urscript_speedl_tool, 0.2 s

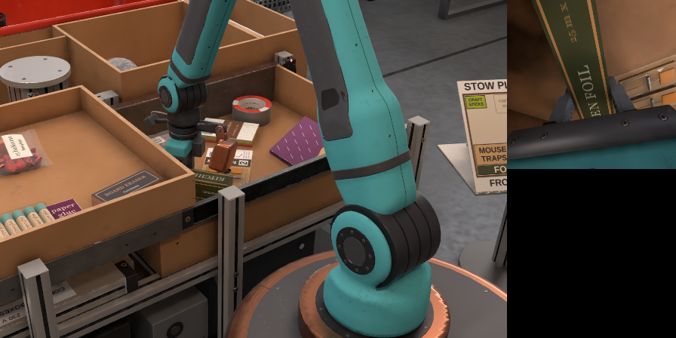R -131 840 1334, 0 100 0, 25 0 97, 50. Base. Camera 891, 2 52 86, 100 -3 0

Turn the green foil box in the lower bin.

speedl(in_tool([-0.193, 0.071, -0.021, -0.01, 0.00, -1.15]), a=5)
rq_move(163)
set_base([0.000, 0.000, 0.00])
